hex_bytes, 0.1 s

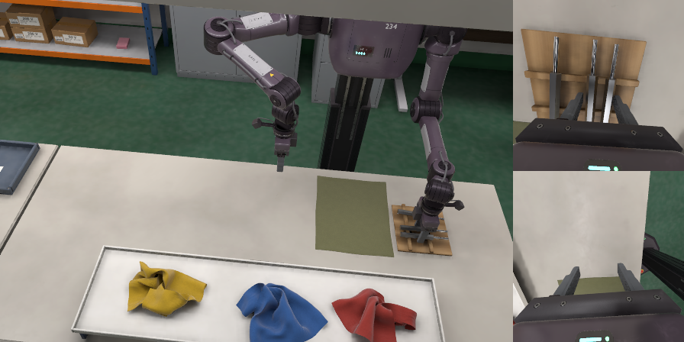R 117 1127 1140, 0 100 0, 9 0 100, 70. L 596 1301 983, -1 100 0, -9 0 -100, 56. Base. Camera 2130, 2 72 69, 100 -3 0

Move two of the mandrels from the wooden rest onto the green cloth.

8008008008008008005D48038027FC8008008008B6800800800
